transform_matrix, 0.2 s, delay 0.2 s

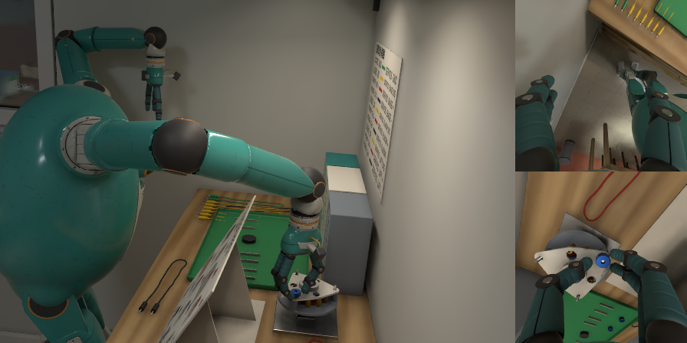R 411 -465 101, 0 0 -100, -99 -12 0, 24, tips 0 -21 146, 12 20 147, -12 20 146. L 253 375 299, 0 0 -100, 0 -100 0, 126, tips 0 75 145, 12 -74 147, -12 -74 147. Base. Camera -51 -1385 691, 34 89 -31, 94 -34 7
right matrix: 0.122 -0.992 0.003 0.411 -0.992 -0.122 0.002 -0.465 -0.001 -0.003 -1.000 0.101; gripper: 0.024; thumb: 0.000 -0.021 0.146; index: 0.012 0.020 0.147; middle: -0.012 0.020 0.146
left matrix: 1.000 0.000 0.002 0.253 0.000 -1.000 0.003 0.375 0.002 -0.003 -1.000 0.299; gripper: 0.126; thumb: 0.000 0.075 0.145; index: 0.012 -0.074 0.147; middle: -0.012 -0.074 0.147
base: 0.000 0.000 0.000

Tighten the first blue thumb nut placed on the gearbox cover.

right matrix: 0.868 -0.496 -0.002 0.409 -0.496 -0.868 -0.001 -0.464 -0.001 0.002 -1.000 0.102; middle: -0.012 0.021 0.146
left matrix: 1.000 0.000 0.002 0.253 0.000 -1.000 0.003 0.376 0.002 -0.003 -1.000 0.299
